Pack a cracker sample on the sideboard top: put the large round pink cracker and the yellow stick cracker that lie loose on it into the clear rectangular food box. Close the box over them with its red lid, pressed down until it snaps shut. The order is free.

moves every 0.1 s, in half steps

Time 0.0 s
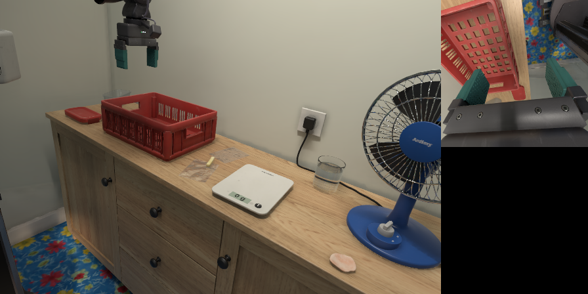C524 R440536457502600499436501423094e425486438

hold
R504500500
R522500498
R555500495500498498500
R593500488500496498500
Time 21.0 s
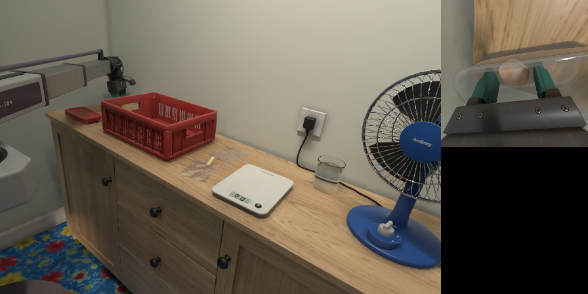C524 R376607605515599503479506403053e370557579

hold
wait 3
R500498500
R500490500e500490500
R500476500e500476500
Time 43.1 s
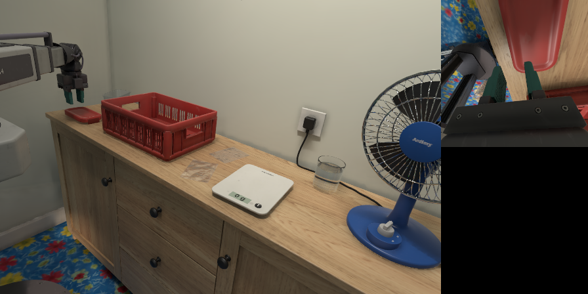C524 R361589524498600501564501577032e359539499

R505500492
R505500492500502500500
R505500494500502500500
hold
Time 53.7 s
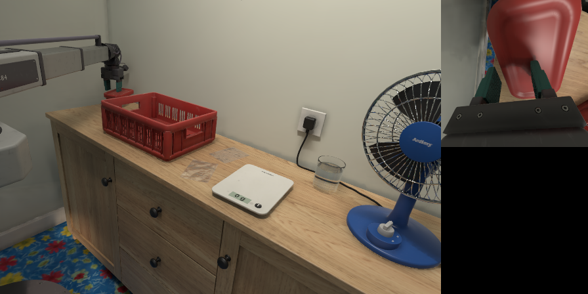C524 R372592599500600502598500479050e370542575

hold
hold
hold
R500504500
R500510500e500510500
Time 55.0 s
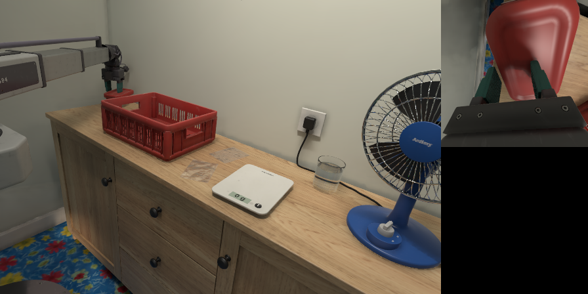C524 R372593600502600502598499479050e370542576

R500448500e504456500
R500442500e502454500
R500440500e502454500
R500442500e500454500
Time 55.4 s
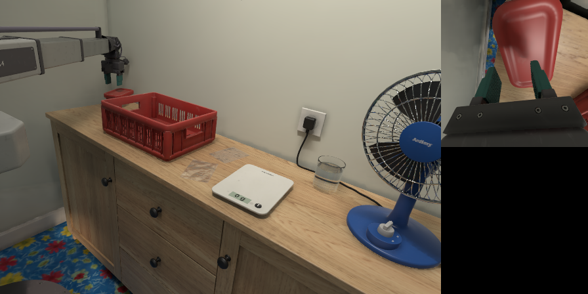C524 R372583599500600502598500479050e371533576

R500446500e500454500
R500460500e500460500
hold
hold
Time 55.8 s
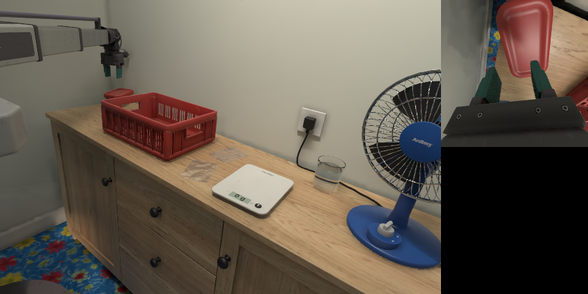C524 R372575599500600502598500479050e371525576

hold
hold
hold
hold
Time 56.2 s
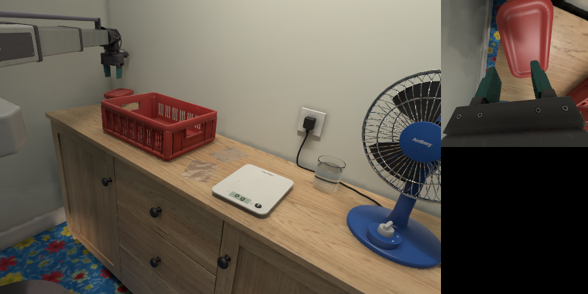C524 R372575599500600502598500479050e371525576

hold
hold
hold
hold
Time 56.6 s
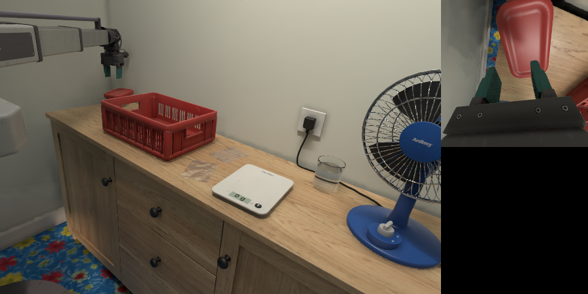C524 R372575599500600502598500479050e371525576

done
